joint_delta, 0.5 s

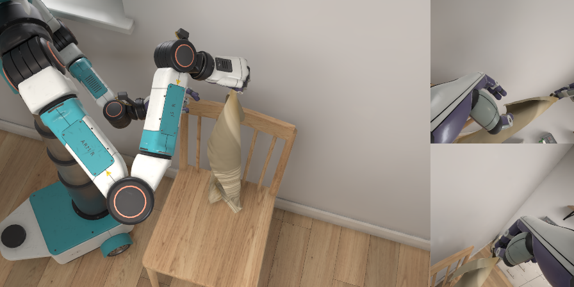R joints 15 64 -3 138 35 -91 63, 449 -337 1200, 28 -1 -96, 88 -40 26, 0, tips 16 41 122, 23 49 119, 7 49 123, -8 29 64, -17 31 57. L joints 14 1 -81 86 92 62 19, 364 -232 1032, 53 -81 24, -84 -54 5, 40, tips 15 -20 122, 23 -74 123, 6 -75 123, -9 -31 78, -18 -32 70. Torso joints 556. Camera 41 -901 2142, 26 41 -88, 88 -48 3

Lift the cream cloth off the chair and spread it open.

R544496490511533458506500t501517491i498494498m498490494r500500499l500500501 L480497530526521522451501t500500500r500500499l501500500
